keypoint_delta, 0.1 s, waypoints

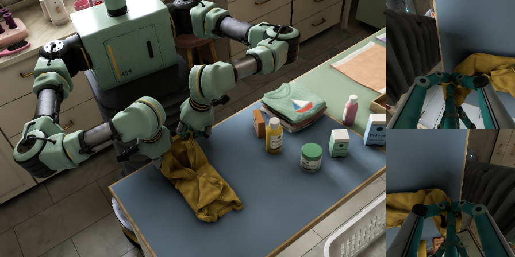R -193 775 701, -6 93 36, -5 -36 93, 0, tips 0 -10 144, 7 4 143, -5 4 142. L -103 769 766, -29 93 22, 83 36 -43, 3, tips 0 10 144, 8 -4 144, -8 -5 144. Base. Camera 1704, -9 70 71, 99 12 0

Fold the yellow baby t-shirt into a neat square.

R512494481494498506496493514t500516491i483490488m516489487 L514494479496498510488493511t500484491i480511486m520512485 B500500500
